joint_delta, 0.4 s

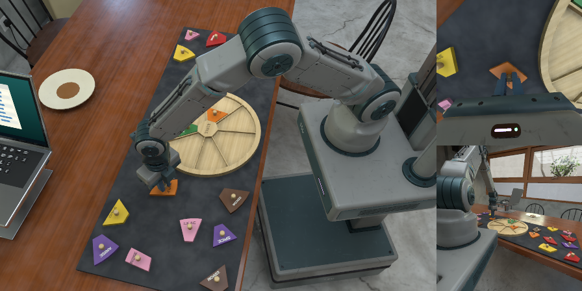R joints -14 45 -12 98 15 38 43, 595 53 764, 0 0 -100, -75 -66 -1, 11. Torso joints 449. Base. Camera 499 556 1661, -7 -56 -82, -99 13 -1

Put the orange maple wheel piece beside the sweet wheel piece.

R507462498511485526477489 B500500500
